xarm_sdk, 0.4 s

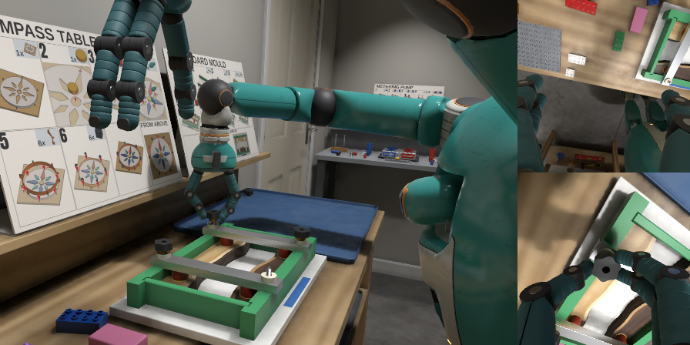R 552 -103 968, 0 0 -100, -90 -43 0, 21, tips 0 -19 145, 12 20 146, -12 19 146. L 470 337 1199, 0 0 -100, 0 -100 0, 126, tips 0 75 145, 12 -74 147, -12 -74 147. Base. Camera 298 702 1218, 19 -96 -19, -98 -20 5
right.set_servo_cartesian([552.0, -102.6, 967.7, 179.9, 0.3, -64.7])
right.set_gripper_position(144)
right.move_thumb(0.0, -18.8, 145.1)
right.move_index(11.5, 19.8, 146.1)
right.move_middle(-11.5, 19.4, 146.3)
left.set_servo_cartesian([470.0, 336.7, 1199.1, 180.0, 0.0, 0.2])
left.set_gripper_position(850)
left.move_thumb(0.0, 75.1, 145.5)
left.move_index(11.5, -74.1, 146.5)
left.move_middle(-11.5, -74.1, 146.5)
base.move(0.0, 0.0, 0.0)

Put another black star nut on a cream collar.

right.set_servo_cartesian([552.0, -102.9, 965.5, 180.0, 0.3, -64.7])
right.set_gripper_position(44)
right.move_thumb(0.0, -5.9, 140.2)
right.move_index(11.5, 9.1, 142.4)
right.move_middle(-11.5, 9.6, 142.8)
left.set_servo_cartesian([469.9, 336.5, 1199.2, 180.0, 0.0, 0.2])
base.move(-0.1, -0.2, 0.0)
